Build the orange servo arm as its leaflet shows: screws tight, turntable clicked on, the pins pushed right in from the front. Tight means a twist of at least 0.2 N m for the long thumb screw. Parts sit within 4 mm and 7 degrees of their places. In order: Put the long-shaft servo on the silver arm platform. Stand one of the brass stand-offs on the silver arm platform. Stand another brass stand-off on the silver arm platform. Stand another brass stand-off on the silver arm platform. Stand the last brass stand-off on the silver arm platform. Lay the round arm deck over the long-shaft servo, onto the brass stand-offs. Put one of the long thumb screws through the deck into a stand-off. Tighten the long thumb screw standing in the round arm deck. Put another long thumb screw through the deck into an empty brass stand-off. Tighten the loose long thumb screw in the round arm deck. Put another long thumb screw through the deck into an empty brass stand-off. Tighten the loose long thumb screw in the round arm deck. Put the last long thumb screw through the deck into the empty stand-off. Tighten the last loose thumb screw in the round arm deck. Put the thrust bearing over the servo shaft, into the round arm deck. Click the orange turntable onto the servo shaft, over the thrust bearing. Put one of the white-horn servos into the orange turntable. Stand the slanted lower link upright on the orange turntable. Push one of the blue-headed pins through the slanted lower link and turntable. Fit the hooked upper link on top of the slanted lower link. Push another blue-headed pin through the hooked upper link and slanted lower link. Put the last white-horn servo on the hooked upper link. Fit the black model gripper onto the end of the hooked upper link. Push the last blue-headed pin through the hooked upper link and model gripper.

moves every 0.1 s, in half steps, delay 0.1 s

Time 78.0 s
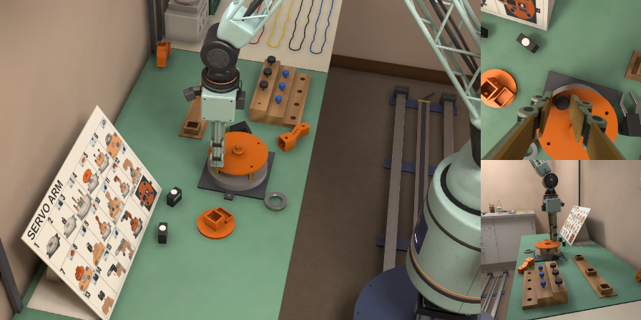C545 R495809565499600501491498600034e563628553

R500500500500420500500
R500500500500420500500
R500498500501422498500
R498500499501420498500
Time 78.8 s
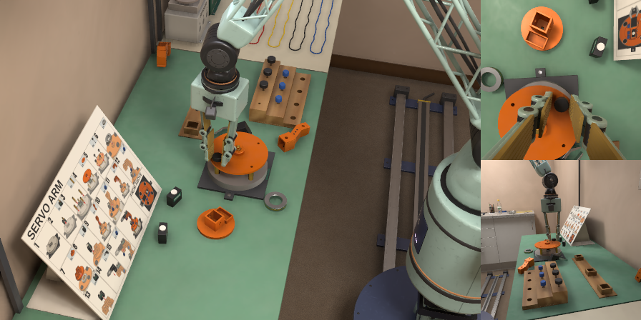C545 R495809565498600501403498525034e564628553

R502500501501420498500
R502502501501420498500
R502500501500420500500
R497500501500422500500
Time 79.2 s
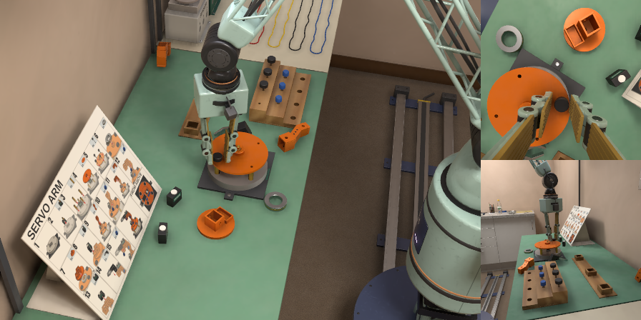C545 R495809565499600501407499464034e563628553

R500500500501420498500
R500500500501420498500
R499500502501420498480
R499500502502434501500
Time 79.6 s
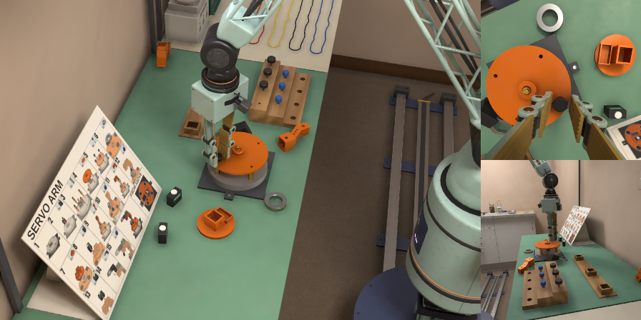C545 R495809566499600501444500417034e563628553

R500502500500454500500
R500500500500474500500
R500500500500490500500
hold
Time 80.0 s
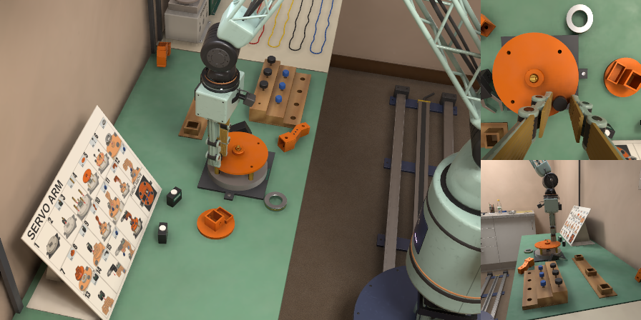C545 R495809566499600501465501406025e563628553

hold
hold
hold
R499500497500534500500
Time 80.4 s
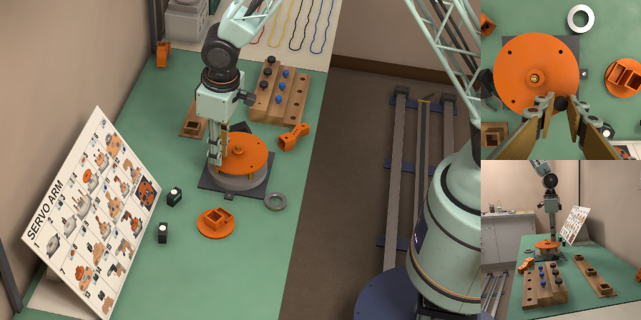C545 R495809566499600501465500406024e563628553

R499500497500568500500
R499500497499582502500
R501500498499582502500
R501500498497582501500
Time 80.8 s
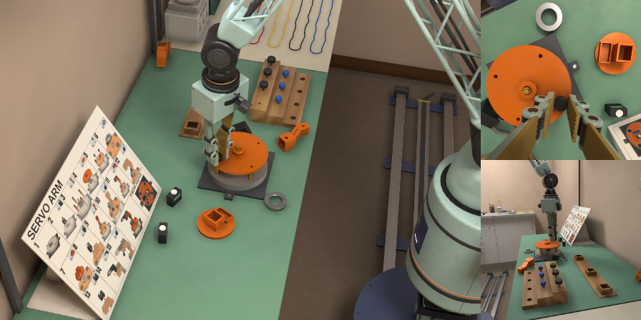C545 R495809566499600502421500439024e563628552

R501500498497582501500
R501500498497582501500
R501500498499582502500
R501500498498582503500
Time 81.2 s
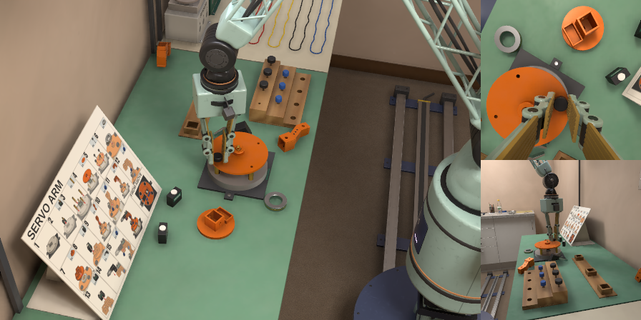C545 R495809565500600501400500496024e563628553

R501500498498582503500
R501500498499582502500
R501500498499582502500
R503500499499582502500
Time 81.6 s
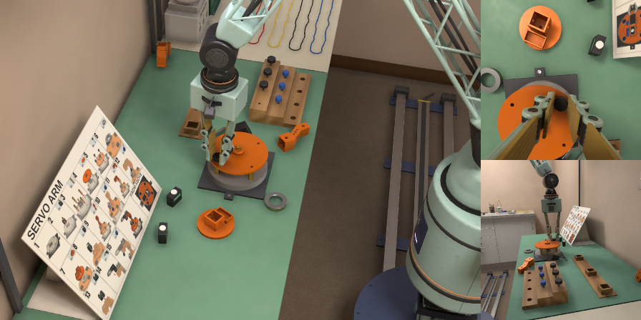C545 R495809565499600502416499555024e563628553

R503500499499582502500
R504500498499582502500
R504500498499582502500
R504498498499582502500
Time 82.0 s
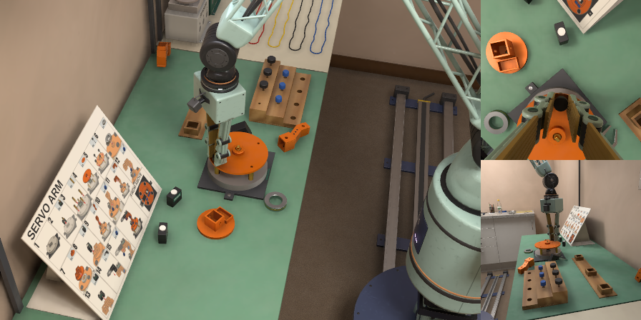C545 R494809565498600501464498593024e563628553

R504498498498580499500
R502498497498580499500
R502498497497582501500
R502498497497582501500
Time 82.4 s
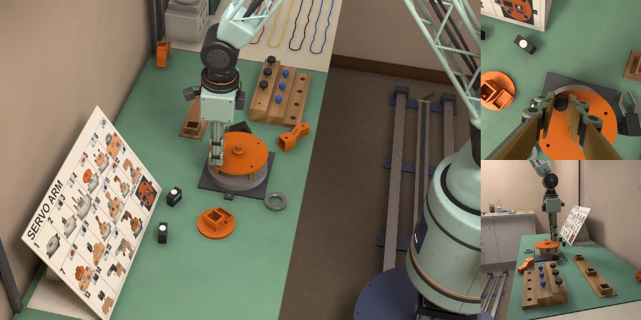C545 R494809566498600502524498597024e563628553

R504498498496582500500
R502498497494582501500
R503498495496582502500
R503500495497582501500
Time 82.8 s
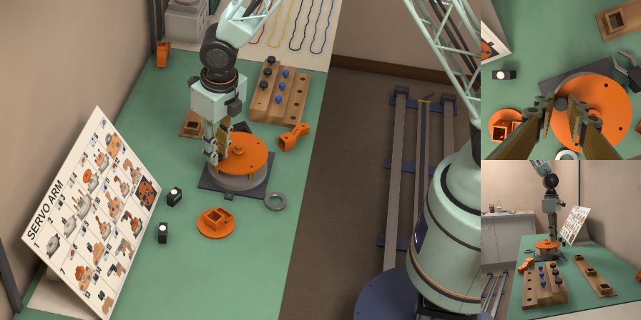C545 R494809566499600502576500565024e563628553

R503498495497582501500
R503498495496582502500
R503498495496582502500
R503498495496582502500
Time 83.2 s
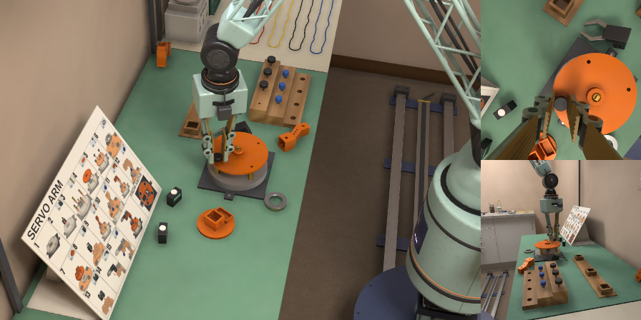C545 R494809566499600502600501509024e563628553

R502498494497582501500
R502498494497580501500
R502498494496580502500
R502498494496582502500
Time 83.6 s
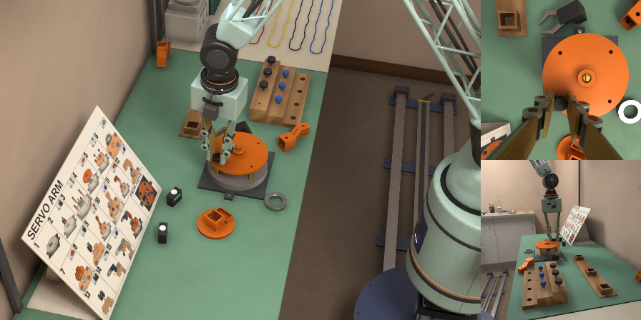C545 R495809566499600502587502451024e563628553

R502498494496582502500
R502498494499582502500
R502498494498582503500
R502498494496582502515
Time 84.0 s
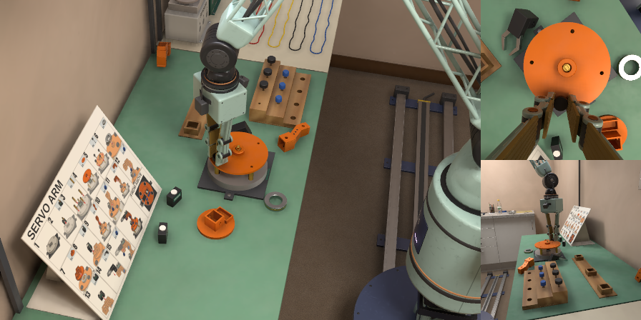C545 R495809566499600502542502409024e563628553

R500498496496568502509
R500498496499548502500
R500500500500528500500
hold
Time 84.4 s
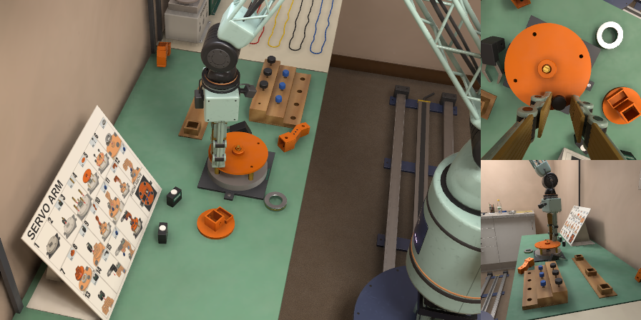C545 R495809565499600501505501400034e563628552

hold
hold
hold
hold
R500500500500466500500
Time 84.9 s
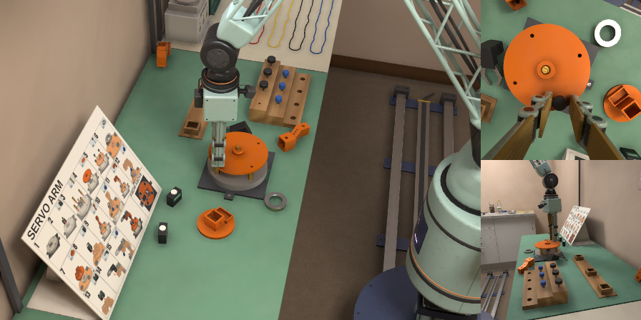C545 R495809566499600501504501400034e563628553

R500500500500432500500
R500500500500420500500
R500500500501420498500
R500500500503418499500
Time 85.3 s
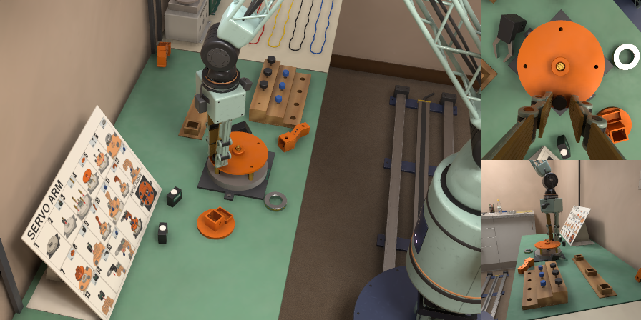C545 R495809566499600501557501418034e563628553

R500500500503420499500
R500500500500420500500
R497500501501420498500
R499500502501420498500
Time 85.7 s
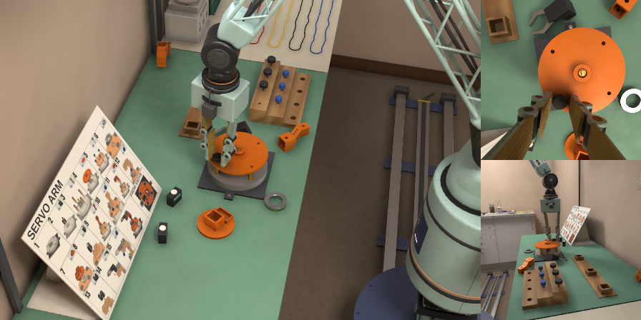C545 R495809566499600501594502466034e563628553

R500500500501420498500
R500500500500420500500
R501500498500420500500
R500500500501420498500
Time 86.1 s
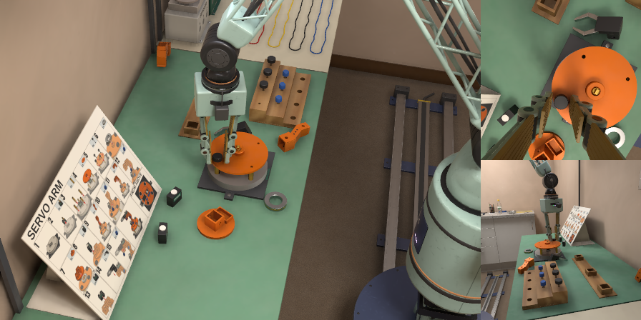C545 R495809565499600501596501527034e563628553

R500500500501420498500
R500500500501420498500
R500500500501420498500
R500500500500420500500
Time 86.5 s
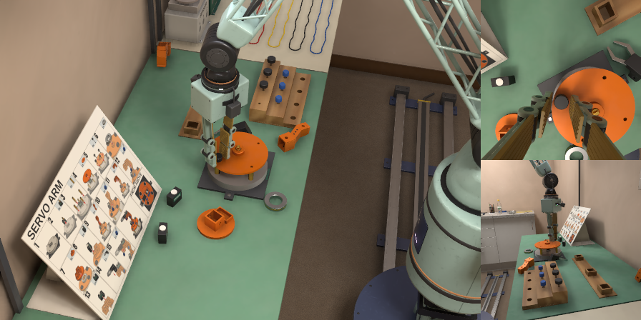C545 R495809565499600501563500577034e563628553

R501500498500420500500
R503498499502420501500
R500500500503420499500
R500500500501420498500
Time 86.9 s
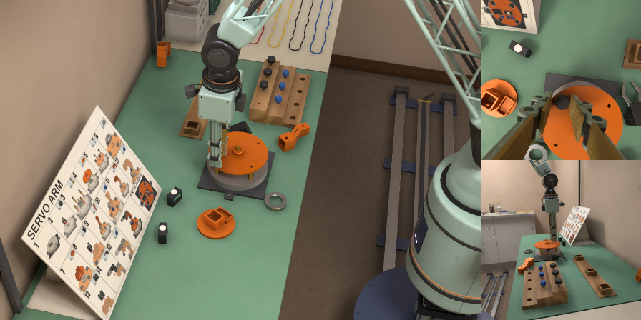C545 R495809565498600501507499600034e563628553

R500500500501420498500
R500500500501420498500
R500500500500420500500
R499502502500420500500
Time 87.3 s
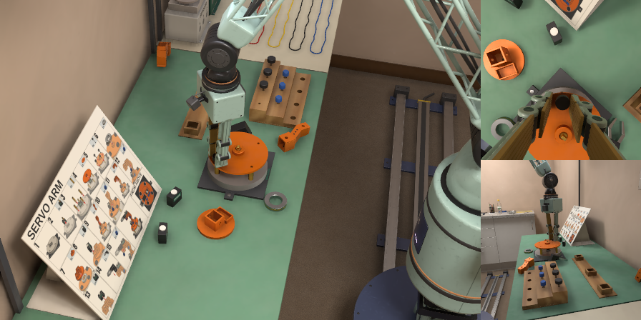C545 R495809565499600501448499585034e563628553

R500500500503422499500
R498500499503420499500
R500500500501420498500
R501500503500420500500
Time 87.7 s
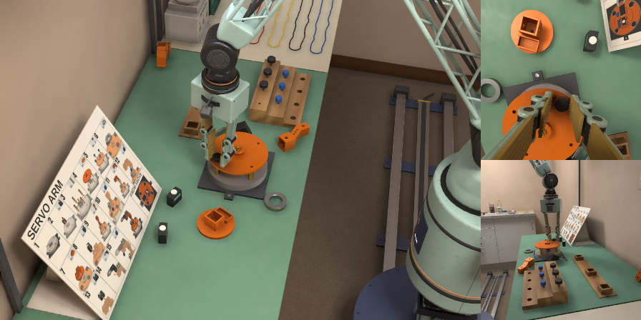C545 R495809565499600501408498540034e563628553

R500500500500420500500
R503498499501420498500
R500500500501420498500
R500500500501420498500
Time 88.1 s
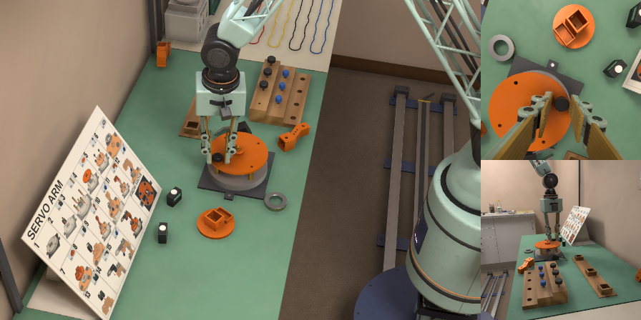C545 R495809565499600501402499479034e563628553

R500500500500420500500
R498500499502420501500
R499500502502420501500
R500500500501420498481
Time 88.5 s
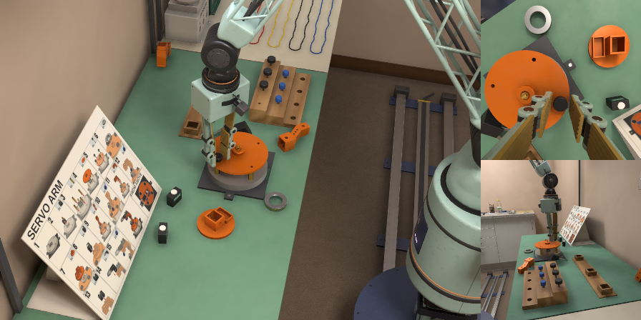C545 R495809565498600501432500427034e563628553

R502500501501434498500
R501502498500454500500
R501502498500474500500
hold
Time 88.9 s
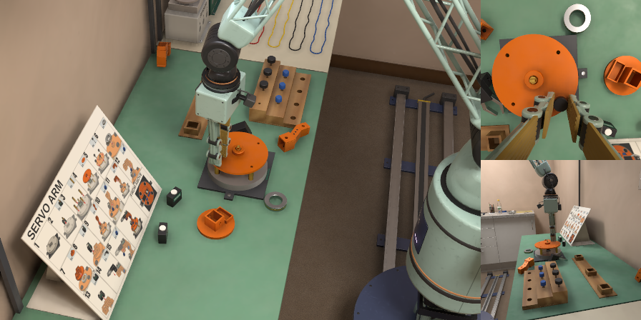C545 R495809566499600501464500407024e563628553

hold
hold
hold
R499500497500536500500
R498500496499570502500
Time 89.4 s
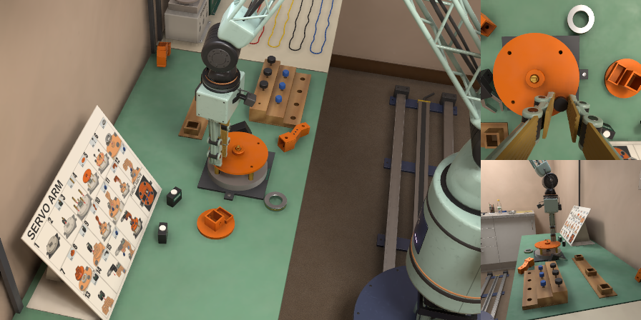C545 R495809566499600501462501408024e563628553

R497500498499582502500
R497500498497582501500
R498500499497582501500
R498500499498582503500
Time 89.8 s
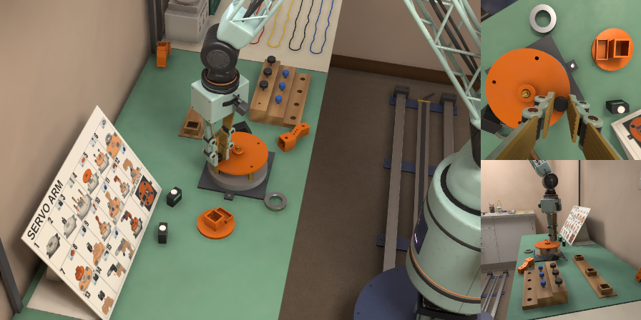C545 R495809565500600501416500446024e563629553

R501500498500582504500
R501502498498580503500
R501502498497580501500
R502502501497580501500
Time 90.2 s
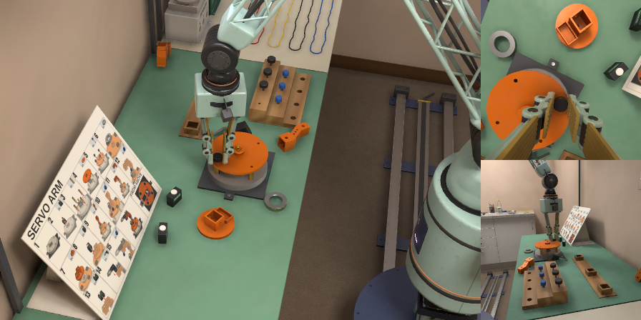C545 R495809565499600502400499504024e563628553

R502502501499580502500
R503500499499582502500
R503500499499582502500
R504500498499580502500
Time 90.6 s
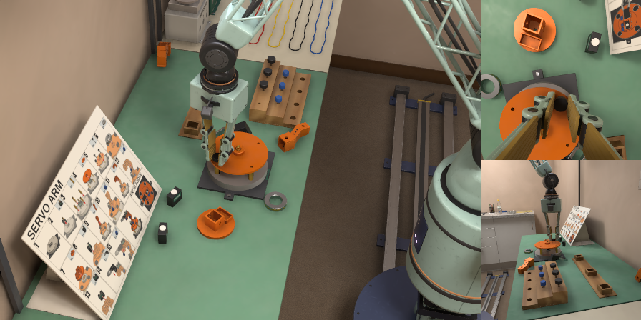C545 R495809565499600502421498562024e563629553

R506500499499580502500
R506500499499580502500
R506500499499582502500
R507500497498582499500
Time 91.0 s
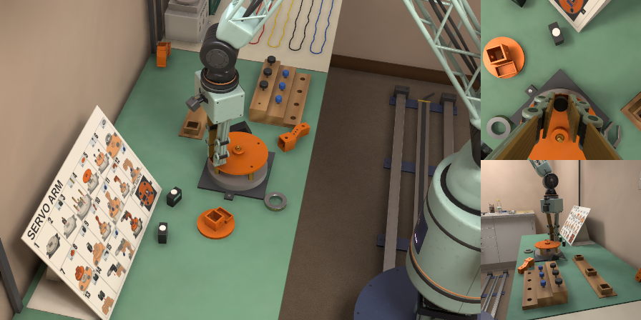C545 R494809565498600501471498596024e563628553

R507500497498580499500
R507500497498580499500
R508498495497580501500
R506498494496580500500
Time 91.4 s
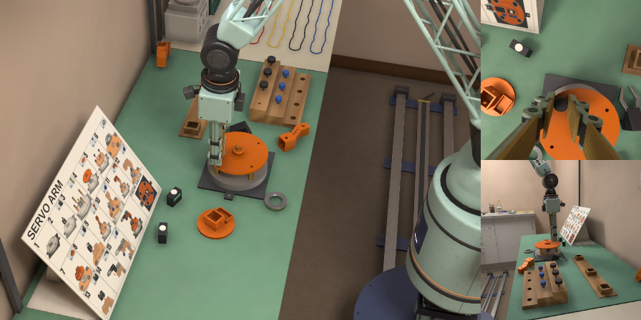C545 R494809566498600502532498595024e563628552

R506498494496580500500
R506498494496580500500
R506498494496580500500
R504498493494582501500
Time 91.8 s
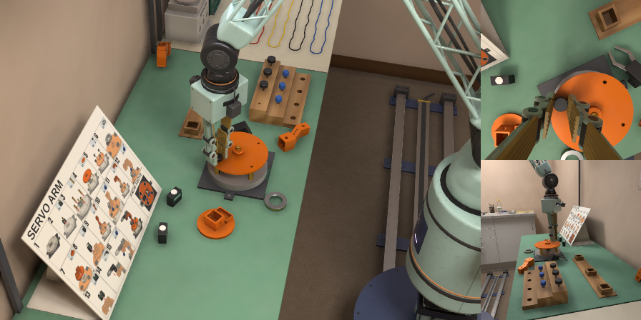C545 R494809566498600503581500559024e563628552

R503498492494582501500
R503498492496580502500
R503498492496580502500
R503498492496582502500
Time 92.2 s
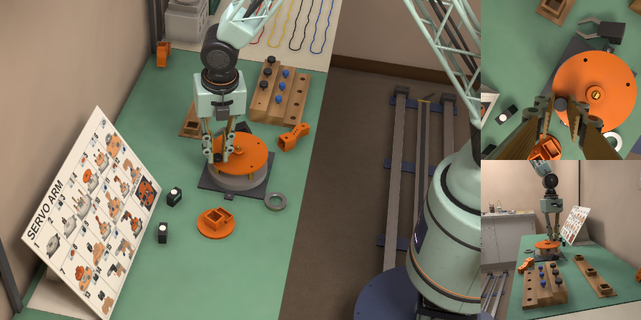C545 R494809566499600503600501502024e563628552

R503498492494580501500
R502498494494580501500
R500500493496580502500
R500498493498580503500
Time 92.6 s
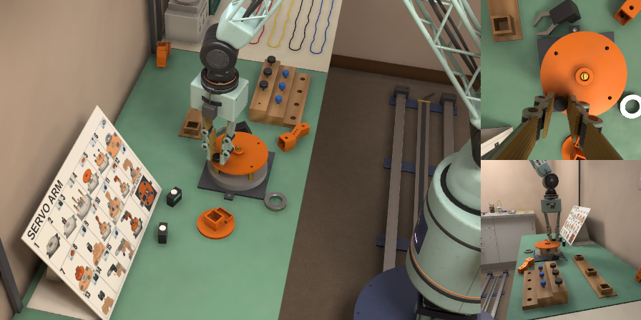C545 R495809566499600502582501443024e563629553

R500498493498580503500
R500498493496580502500
R500498493496580502514
R499498494498568503509
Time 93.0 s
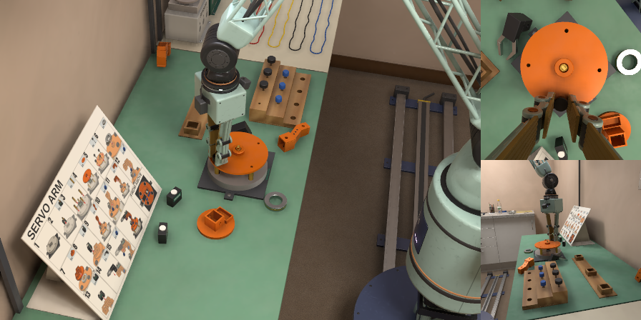C545 R495809566499600502535502406024e563628553

R500498496496548502500
R501500498497526501500
hold
R500500500
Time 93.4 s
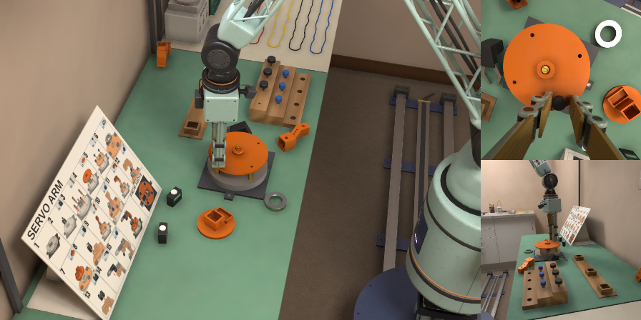C545 R495809565499600501504501400034e563628553

R499498502500500500500
R500500500
hold
R500500500
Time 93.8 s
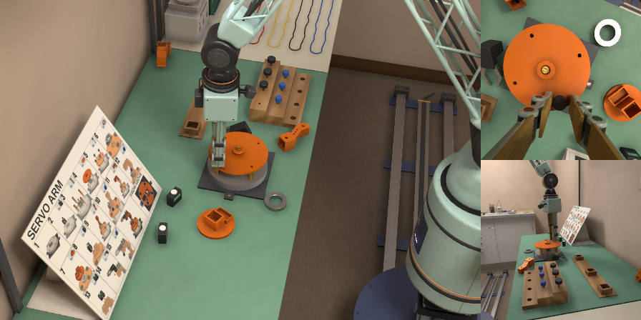C545 R495809566499600501504501400034e563628553

hold
hold
R500500500500494500500
R500500500500466500500
R500500500501436498500
